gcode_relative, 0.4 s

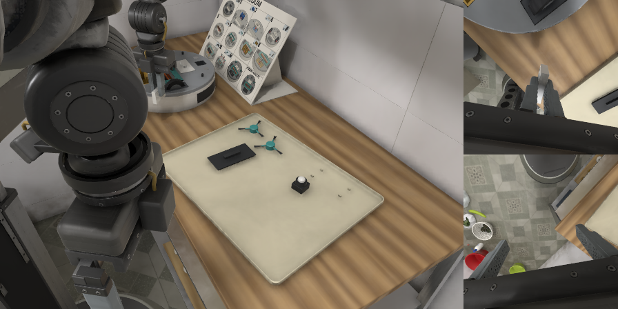R 349 -168 335, 0 0 -100, 0 100 0, 110. L 129 508 128, 0 -1 -100, 98 -21 0, 11. Base. Camera 478 -370 668, -12 76 -64, 99 16 0

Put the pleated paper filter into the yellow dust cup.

T2 G91 G1 X-46.4 Y63.5 Z1.4 A0.2 B0.3 C-15.6 S0.0
